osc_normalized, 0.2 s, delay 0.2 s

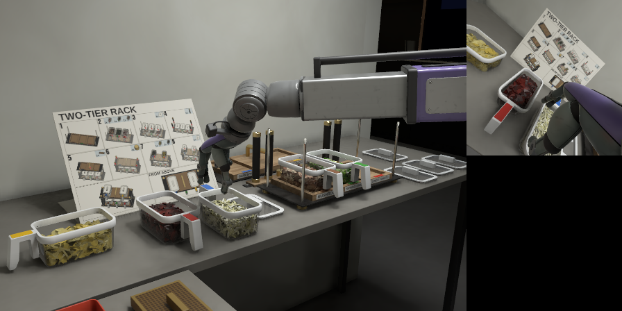R 418 645 938, 0 1 -100, 91 41 0, 68, tips 15 7 121, 24 89 123, 7 89 123, -9 31 78, -19 32 70. Base. Camera -539 804 1274, 94 -20 -27, -21 -98 0

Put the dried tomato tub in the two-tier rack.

[-0.049, 0.114, -0.062, -0.011, -0.009, 0.015, -0.45, 0.000, 0.000, 0.000, 0.000, 0.000, 0.000, 0.000, 0.000, 0.000, 0.000, 0.000, 0.000, 0.000, 0.000, 0.000, 0.000, 0.000, 0.000]
